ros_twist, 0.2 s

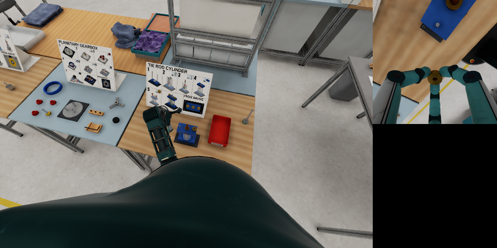R 460 215 974, 0 0 -100, -100 -7 0, 19, tips 0 -18 152, 16 9 152, -15 9 152. Base. Camera 95 14 1720, 48 11 -87, 21 -98 0

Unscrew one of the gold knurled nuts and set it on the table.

twist: {linear: {x: -0.060, y: 0.107, z: -0.026}, angular: {x: 0.00, y: 0.00, z: 0.00}}
gripper: {position: 0.005}
thumb: {thumb_x: 0.000, thumb_y: 0.000, thumb_z: 0.000}
index: {index_x: 0.000, index_y: 0.000, index_z: 0.000}
middle: {middle_x: 0.000, middle_y: 0.000, middle_z: 0.000}
cmd_vel: {linear: {x: 0.000, y: 0.000}, angular: {z: 0.00}}
